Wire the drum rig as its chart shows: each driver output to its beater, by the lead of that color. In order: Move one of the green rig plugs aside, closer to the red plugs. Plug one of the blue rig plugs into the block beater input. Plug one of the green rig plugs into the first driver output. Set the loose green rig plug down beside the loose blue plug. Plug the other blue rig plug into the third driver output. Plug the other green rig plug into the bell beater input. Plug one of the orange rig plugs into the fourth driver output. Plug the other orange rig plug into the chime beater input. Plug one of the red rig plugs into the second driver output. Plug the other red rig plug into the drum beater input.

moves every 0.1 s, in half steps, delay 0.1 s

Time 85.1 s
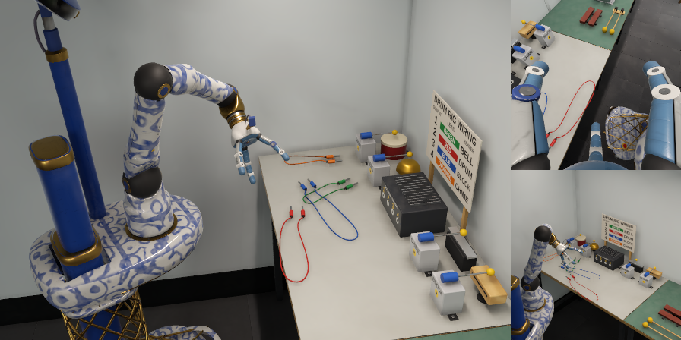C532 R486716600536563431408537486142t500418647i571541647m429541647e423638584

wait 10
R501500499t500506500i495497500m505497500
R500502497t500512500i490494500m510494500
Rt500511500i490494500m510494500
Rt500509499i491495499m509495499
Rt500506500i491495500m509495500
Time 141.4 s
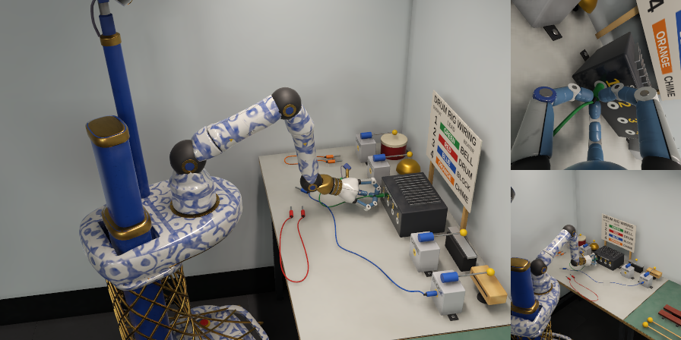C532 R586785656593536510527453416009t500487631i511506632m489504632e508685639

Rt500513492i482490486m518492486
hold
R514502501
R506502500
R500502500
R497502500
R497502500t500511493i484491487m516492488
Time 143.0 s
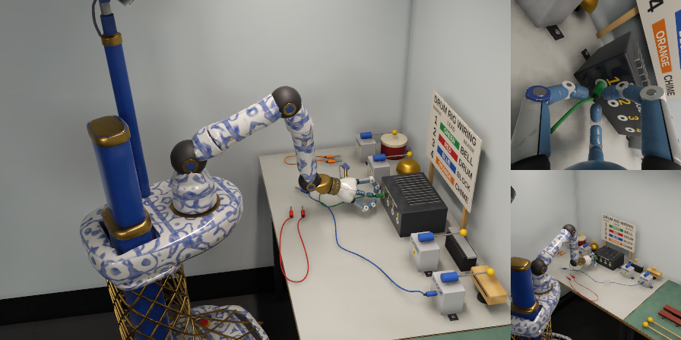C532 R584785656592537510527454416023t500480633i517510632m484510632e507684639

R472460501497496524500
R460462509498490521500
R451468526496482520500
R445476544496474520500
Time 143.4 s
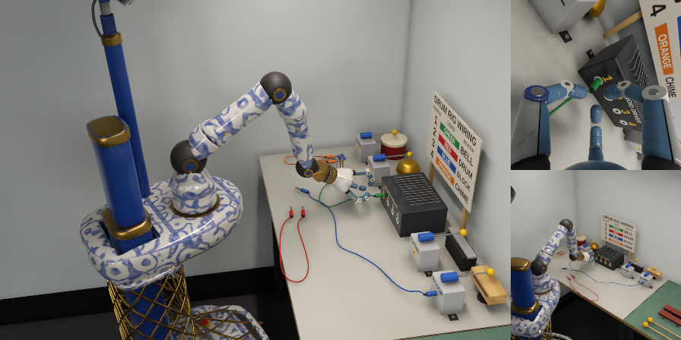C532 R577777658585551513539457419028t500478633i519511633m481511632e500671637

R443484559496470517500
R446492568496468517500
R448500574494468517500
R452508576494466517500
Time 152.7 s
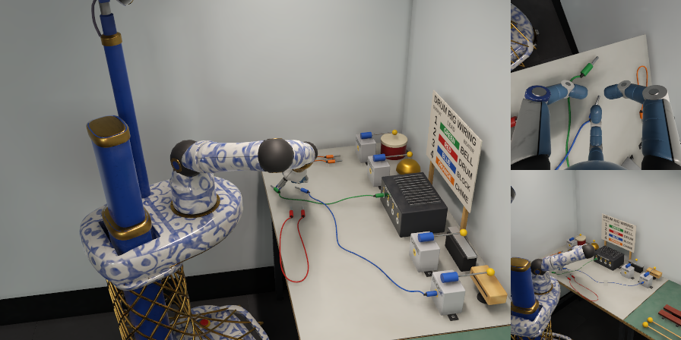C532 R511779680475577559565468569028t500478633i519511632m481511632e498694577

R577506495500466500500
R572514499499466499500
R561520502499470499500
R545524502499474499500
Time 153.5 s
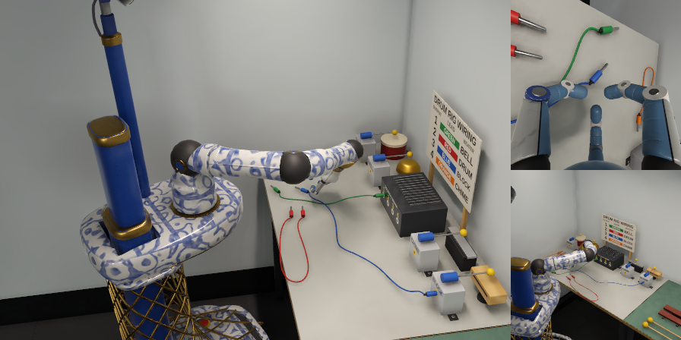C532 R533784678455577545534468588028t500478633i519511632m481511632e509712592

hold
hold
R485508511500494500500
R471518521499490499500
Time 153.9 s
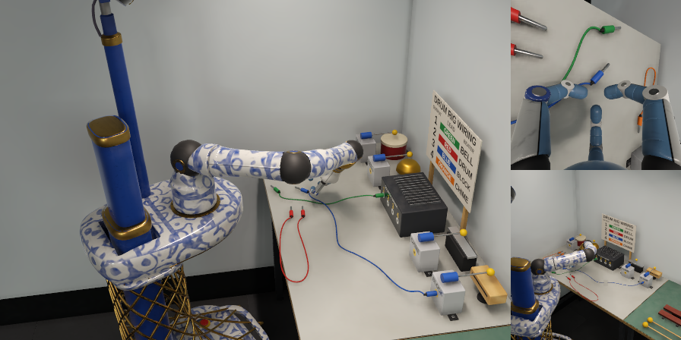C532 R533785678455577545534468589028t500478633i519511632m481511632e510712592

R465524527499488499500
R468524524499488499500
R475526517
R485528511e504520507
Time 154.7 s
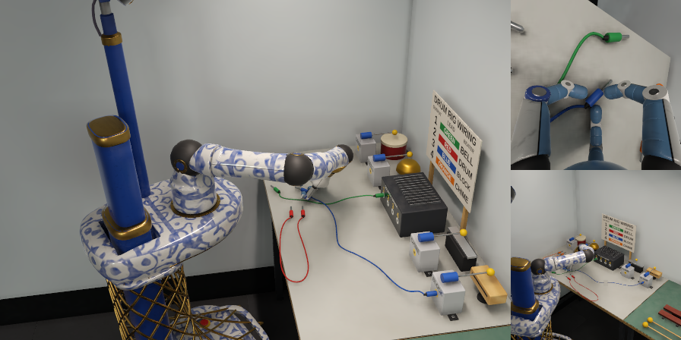C532 R524794684452578540525469592028t500478633i519511632m481511632e512717597

hold
Rt500499500m499499501
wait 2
R500506503t500505500i496498500m503497500
R500508506
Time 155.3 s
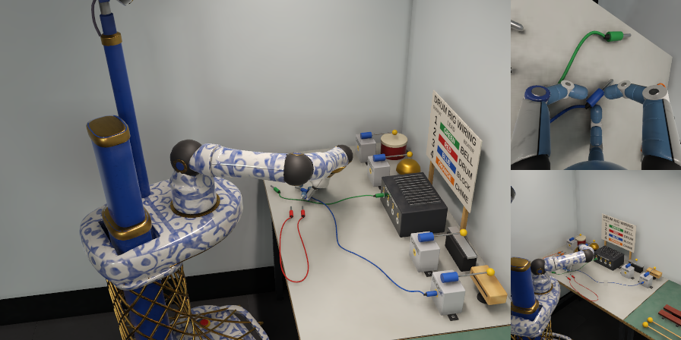C532 R525795684452579539525469592027t500478632i519511632m482511632e512717597

R498508507i496498500m503497500
Rt500504500i496498500m503497500
Rt500501501i498499500m501499501
Rt500501499i497498498m502498499
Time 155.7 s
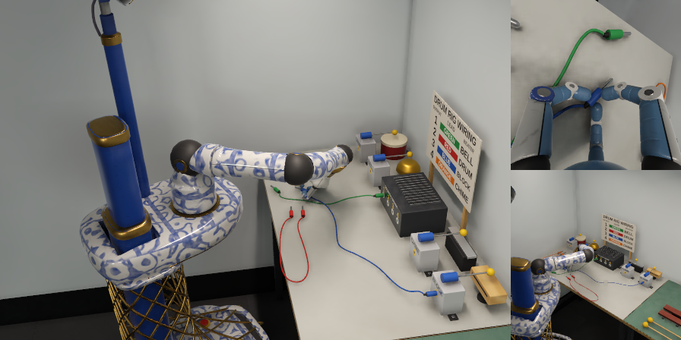C532 R525795685453579539525469592016t500484632i514508632m487509632e512717597

Rt500503498i495497497m504496498
Rt500504497i493496496m506495496
Ri495497497m505496497
R499502501t500505498i496498498m505495497
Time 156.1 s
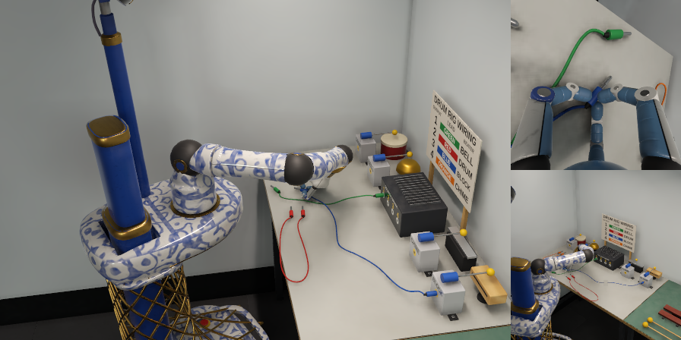C532 R525795685452579539525469592011t500485631i509505630m489509631e512717597

R500496500i498499499
R500486500
R503474497t500504498i500500501m503494497
R506466495t500503498i502501502m502495497
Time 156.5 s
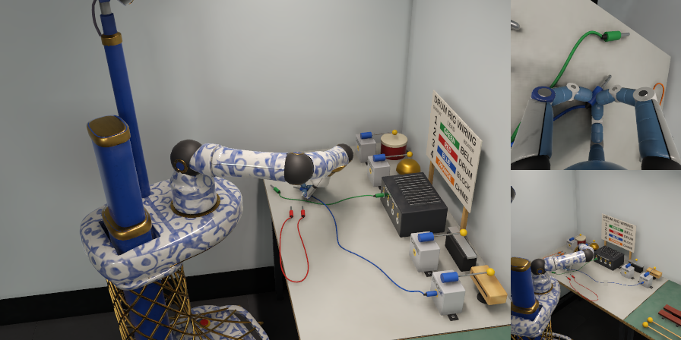C532 R525794685452578539525469592009t500485632i508505629m489509632e512717597

R506462495
R504464496t500502498m501495497
R503478497
R501492499
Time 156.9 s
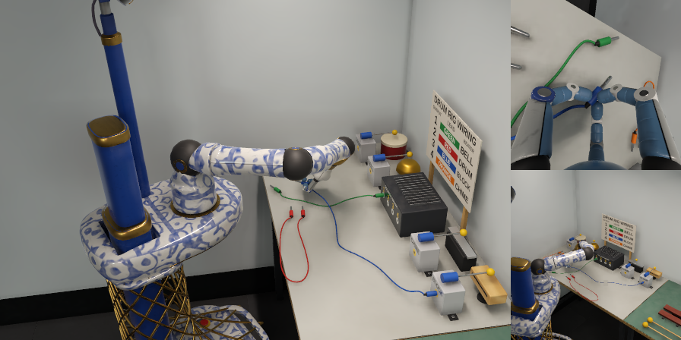C532 R526786684452578540525469592011t500485632i510505630m488508632e511712596

Rt500502499m501497498
hold
hold
R512486489500510500500
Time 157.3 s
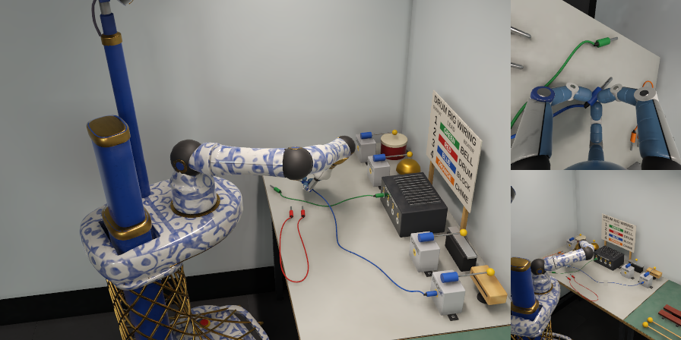C532 R526785684452578540525469592011t500485632i510506630m488508632e511711596

R527472479500522500500
R531468472499530499500
R530472473499534499500e478474458
R525474474496536498500e475472458
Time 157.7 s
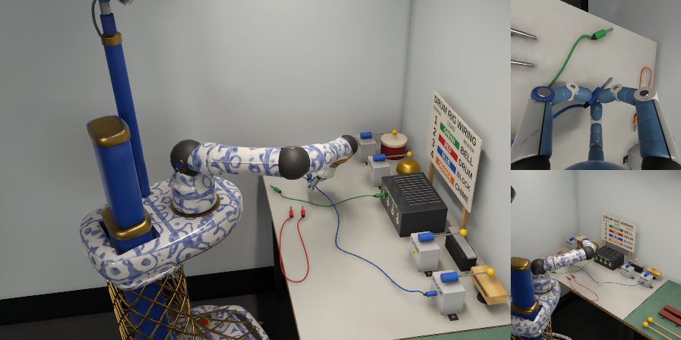C532 R530781680458579545537469588011t500485632i510506630m488508632e509708591

R522476477496536498500e474472459
R521480478496536498500
R519482480496538498500
R517484480496538498500
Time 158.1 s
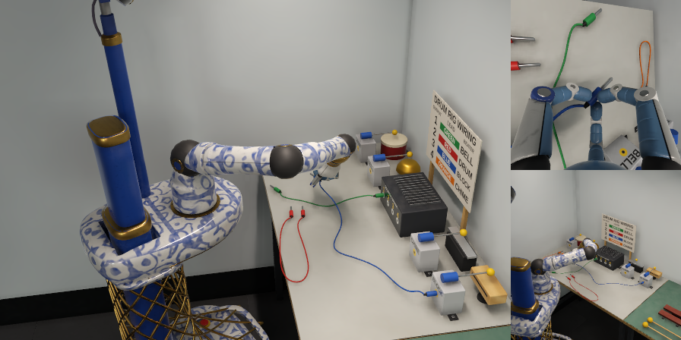C532 R537776675474581553561471574012t500485632i510506630m488508632e504702583

R515484481496536498500
R515486481496536498500
R515488481496536498500
R514488482494536500500
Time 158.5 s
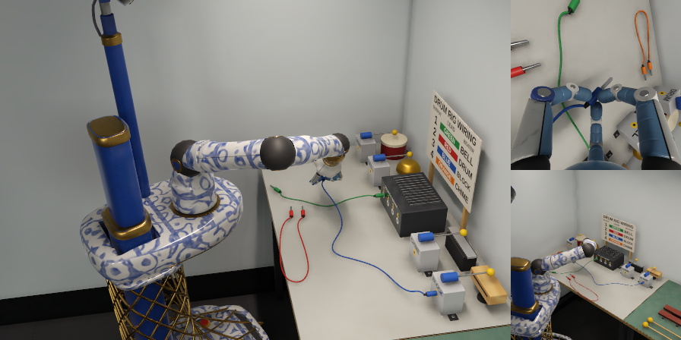C532 R540773671490582556578472556012t500485632i510506630m488508632e498692579

R514488482494538500500
R514490482494538500500m502497498
R512492481494536500500t500503499i499500500m503496498
R512492481494536500500t500503498i498499499m504496497e478452514
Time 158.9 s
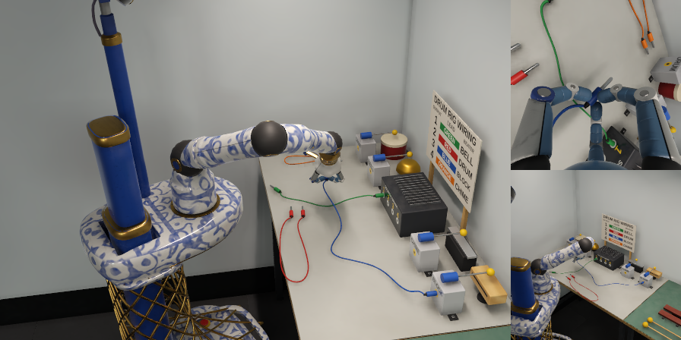C532 R544770667505584553591474533012t500485632i510506631m488508632e493681579

R512492481496538501500i499500500m503496498
R511494479497538500500i499499499m504496497
R511494479496536501500t500504498i499499499
R511496479496536501500i498498499m505495496
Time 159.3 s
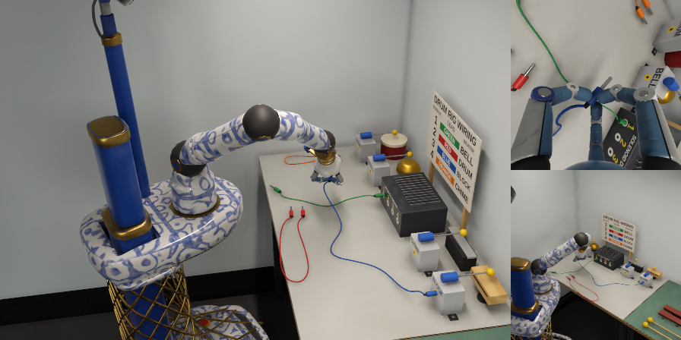C532 R546769663517586549596475512011t500485632i509505630m488508632e489671583

R510498478497538500500t500505497i498498498m506495495
R510498475497538500500
R510498475497536500500i499499499
R510502472499536501500i499500500
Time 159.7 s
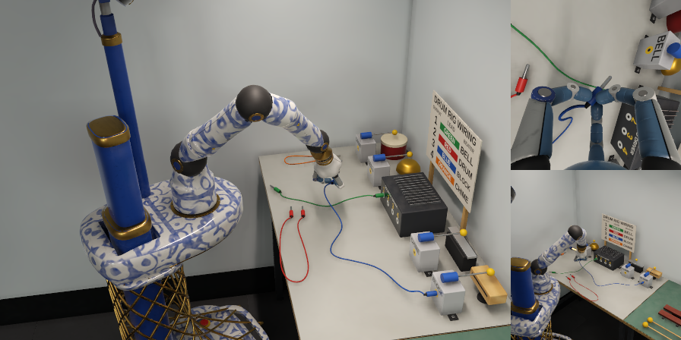C532 R549769658530587540595476483010t500485632i508504629m488508632e485661592

R510504469500538500500
R510506467500538497500
R510506464500538497500i500500501m505493495
R511512458502536496500
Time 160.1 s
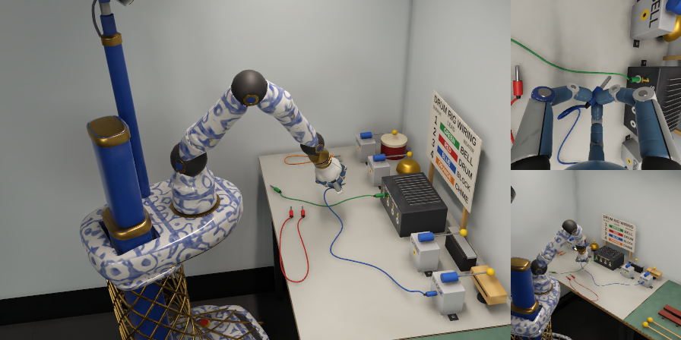C532 R552770651540586532587475458010t500485632i508504629m489509632e482654602

R511516452502536493500
R510522445502536490500
R513526440502536487500
R520534436504534486500t500504497i500501501m504493496
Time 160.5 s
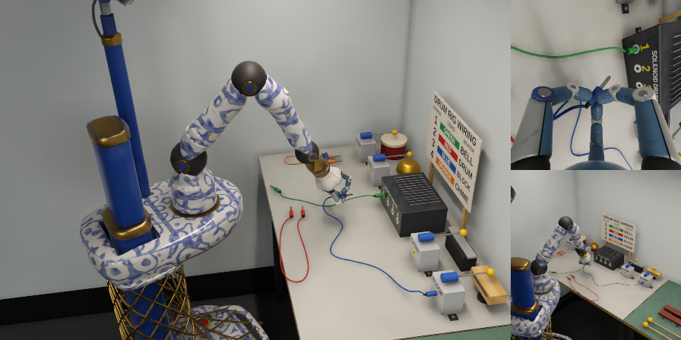C532 R554773640551583522572473436010t500485632i508504629m488508632e482652612

R533540441502534485500i501501501
R547542463501532486500
R559536487499528490500m504494496
R554526503499522493500
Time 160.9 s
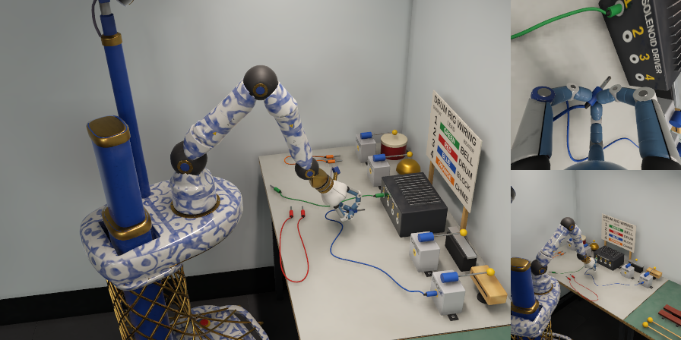C532 R563781630563577511552469420010t500485632i509505630m488508632e490657617

R541518506499516496500i498499498m505494495
R522510507499510499500
R510504505t500504498i499500500m504494496
Ri501501501
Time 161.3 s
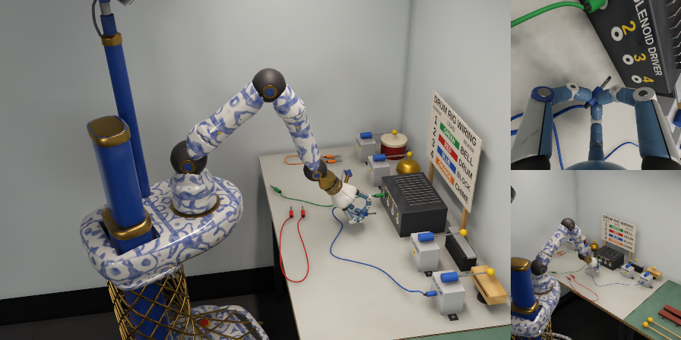C532 R570784630565576505543468416010t500485632i508505629m488508632e495663625

R501500499t500502499i504502503m502496498
hold
Ri501501501m502497498
R499500501
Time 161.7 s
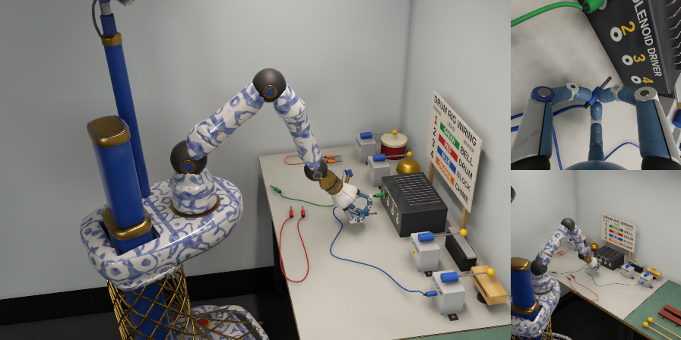C532 R571784630565576504543468416012t500485632i510506631m488508632e496663625

hold
R500500500
hold
R506500500499500499500
R530498503499500493500
R554498505499500490500e518522514
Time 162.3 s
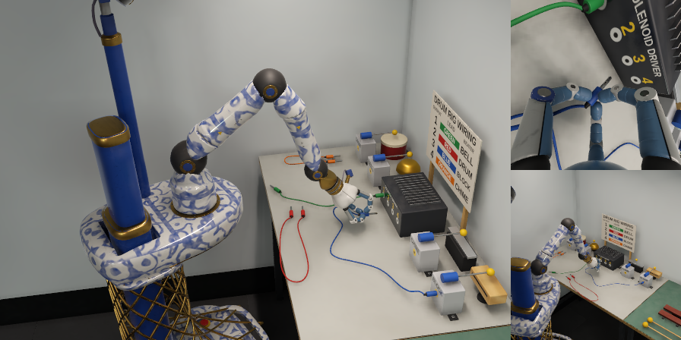C532 R572784631566575504542467416012t500485632i510506631m488508632e496663626

R554500505500500492500e518522511
R537500505i500499499
R521498502
R514498501
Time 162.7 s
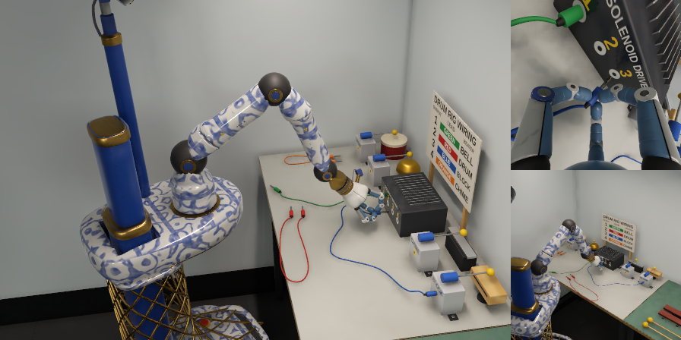C532 R581784632569572504541465416012t500485632i510506631m488508632e499667627

R510504499
R510504496
R510502499
R510500502
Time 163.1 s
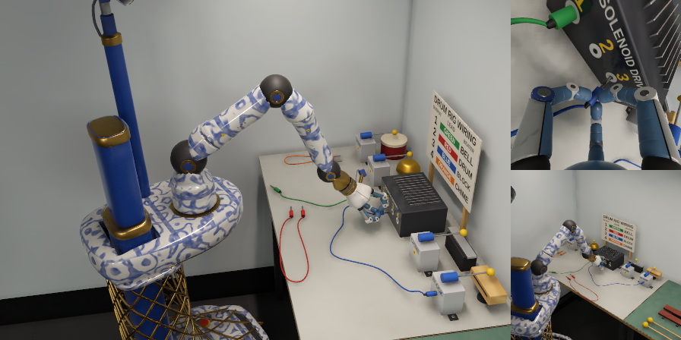C532 R584785631570572504541465416011t500485632i510505630m488508632e500669627

R507498502
hold
hold
hold
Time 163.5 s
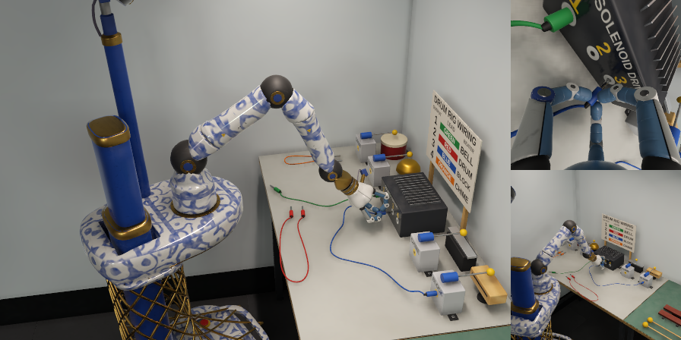C532 R585785632570572504541465416011t500485632i510505630m488508632e500669627

R504500502
R507500502m502498498
R506500500t500501500m501499500
Rt500499500m499500500
Rt500498500i501501500m499501500
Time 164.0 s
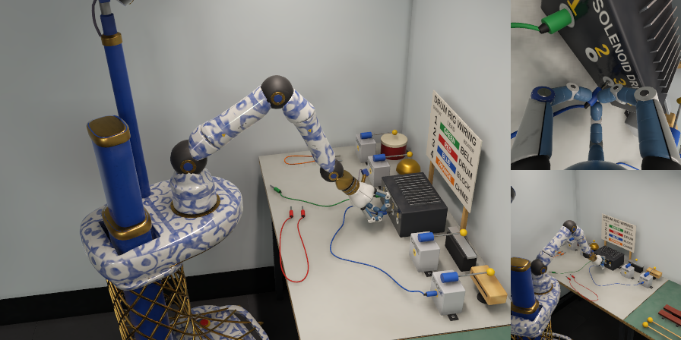C532 R586785632570572504541465416012t500485632i510505630m488508632e501670627

Rt500497500i502501500m498501500
hold
R500500500500500497500t500498500i503502500m498501500
R500502500501498486500t500498500i505503501m497501500
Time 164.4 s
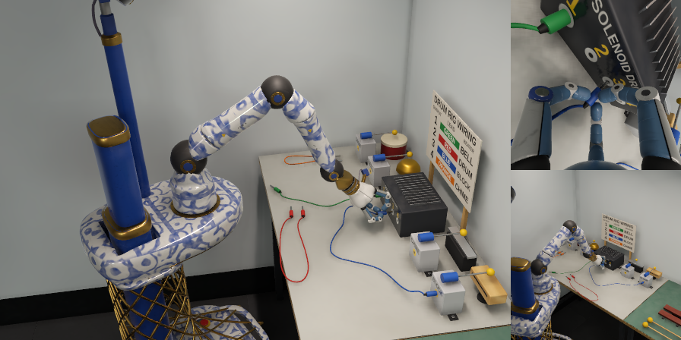C532 R586785632570572504541465416016t500482632i511506630m486509632e501670627

R499506499503496473500i505503502
R497508500503496465500t500497500i505503502m496502500
R497506500503496462500i504502501
R496506498503496462500i503502501
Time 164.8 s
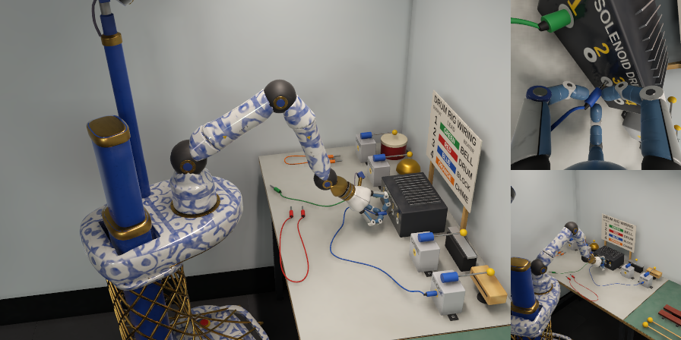C532 R586785632580559506536460416023t500480632i516509632m483510632e503673626

R496506496503496465500
R496506496503498473500
R499504499501498483500
hold
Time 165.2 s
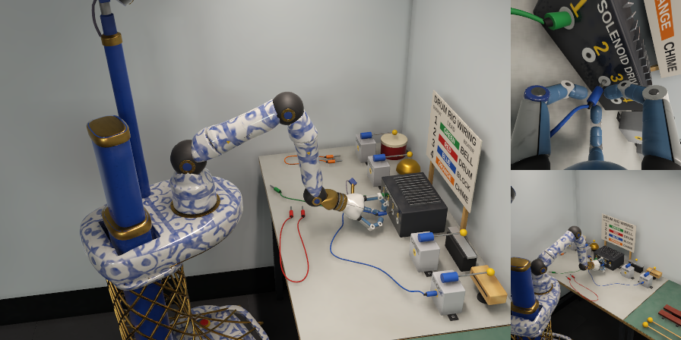C532 R586786631592539509528454416028t500478632i519511633m481511632e508682624

hold
hold
R496502501
R494502503t500501500i499499500m501499500
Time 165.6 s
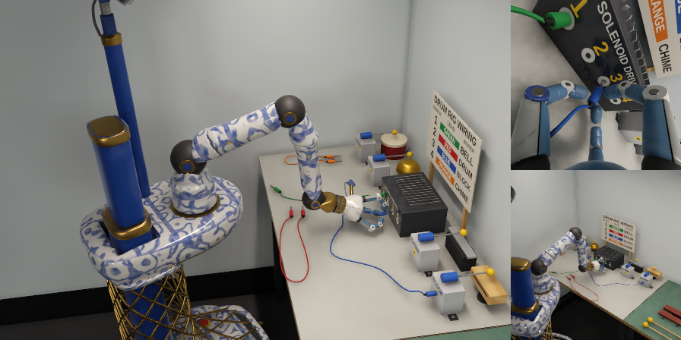C532 R586786631593536509527453416028t500478632i519511633m481511632e509684624

R490502501t500503500i497498499m502498499
R486502499t500501500i499499500m501499500
Rt500502499i497499498m502499499
Rt500499501i500500501m500500501
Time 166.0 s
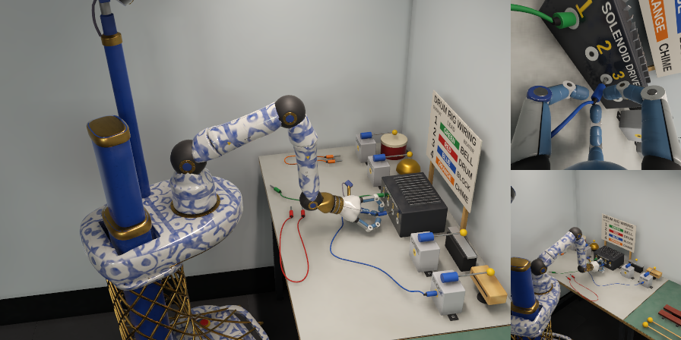C532 R583786631593536509527453416024t500480632i517510632m482510632e509684624

Rt500499501
Rt500504501i497498501m504498501
Rt500505500i496498500
Rt500505500i495497500m505497500
Rt500505500i495497500m505497500
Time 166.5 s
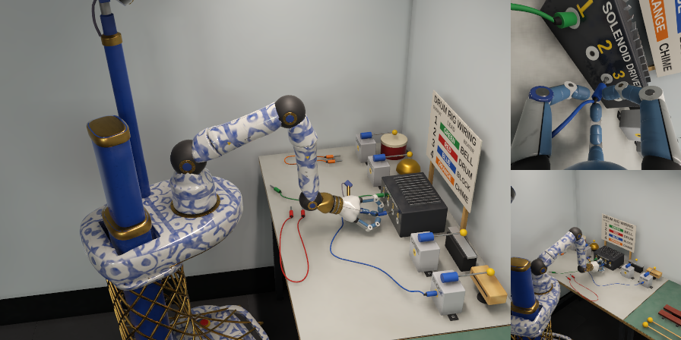C532 R583786631593536509527453416019t500483633i515509633m485509633e509684624

Rt500504500m505497500
Rt500501499i497498498m502499498
Rt500504497i493496496m505497496
Rm505497496
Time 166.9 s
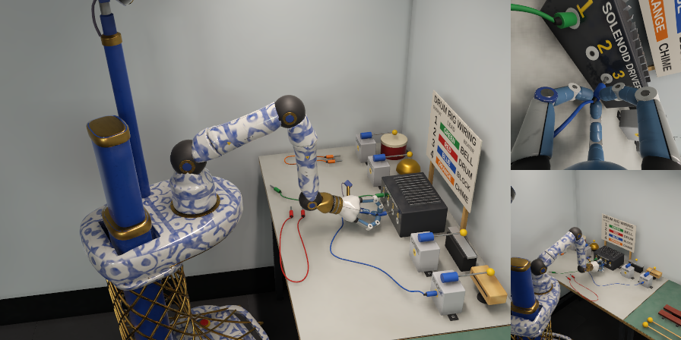C532 R583786631593536509527453416011t500487633i512507634m489507633e509684624

R500498500
R501496499
R501496499
R503494497
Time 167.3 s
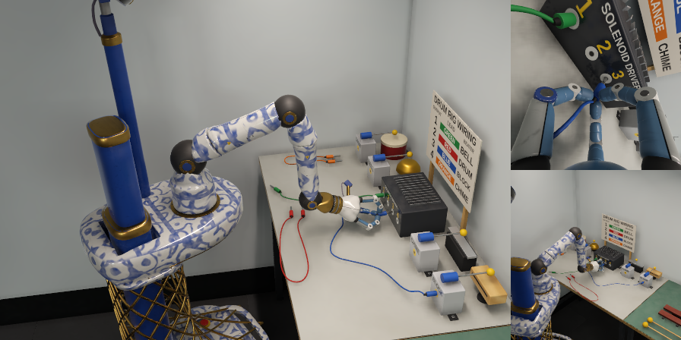C532 R583786631593536509527453416010t500487633i512507633m489506632e509684624

R507496499
R514498501
R515498502
hold
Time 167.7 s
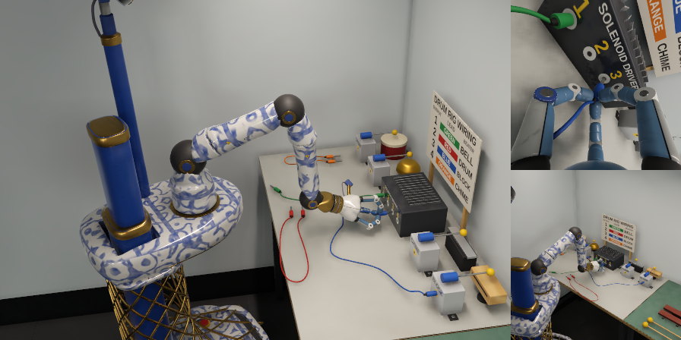C532 R584785631593536509527453416010t500487632i511506633m488506632e509683624

hold
hold
R507498499
R506498500
R508498500
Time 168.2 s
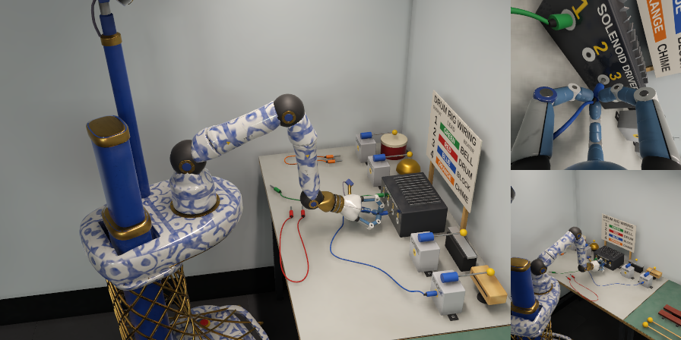C532 R584785631593536509527453416010t500487632i511506633m488505632e508683624

hold
R508500500
hold
R506500500
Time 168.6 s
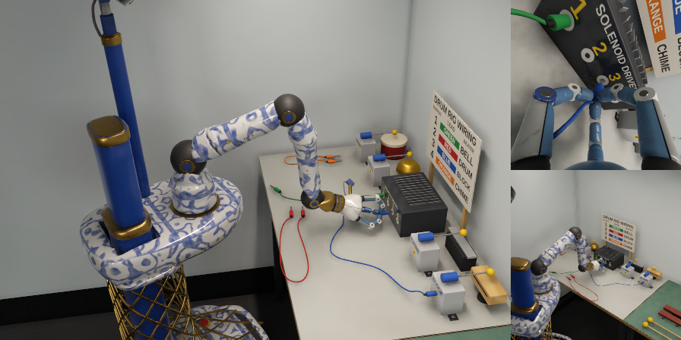C532 R585785631593536509527453416009t500487632i510506633m488506632e508683624

hold
R507500499
R513500499
R520500501
R525502501
R531502502
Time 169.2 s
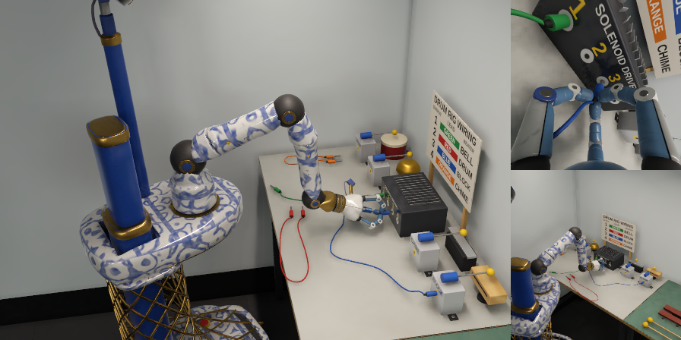C532 R585785631593536509527453416010t500487632i510506632m488505632e509683624

R534500502
R534502502
R525502501
hold
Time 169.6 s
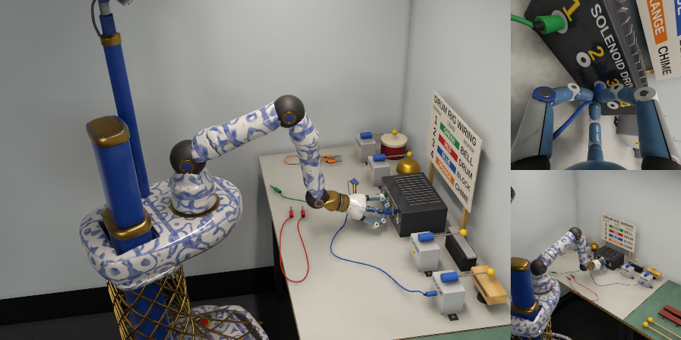C532 R589785631593536509527453416010t500486631i510506632m488505631e509684624

hold
R507500499
R500500500
R500500500t500501500i499499499m503500500
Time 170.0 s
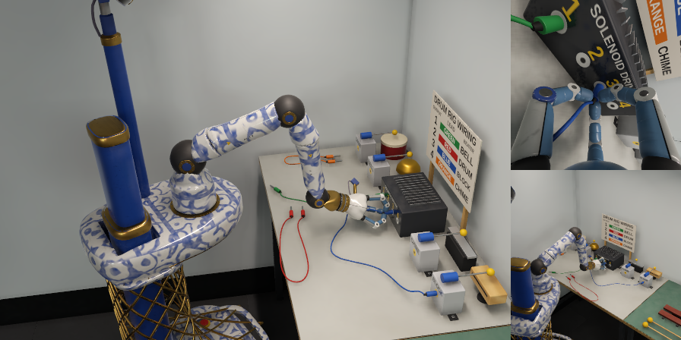C532 R588785631593536509527453416010t500487632i510506632m488505631e509684624

Rt500495500i504502499m497503500
Rt500491501i508504500m493505501
Rt500491501i509505501m492506501
Rt500495501
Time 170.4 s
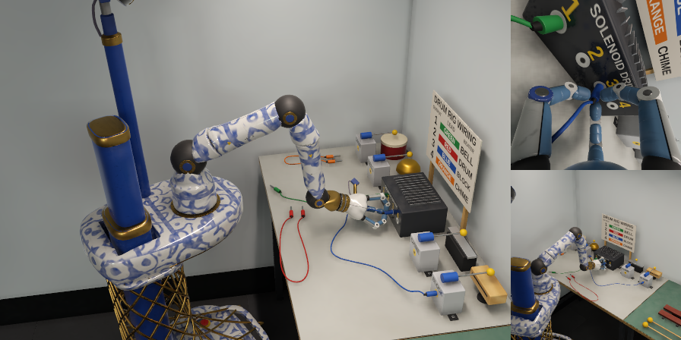C532 R589785631593536509527453416016t500483632i513508632m486507632e509684624

Rm498502500
hold
hold
R496502498
R494506500
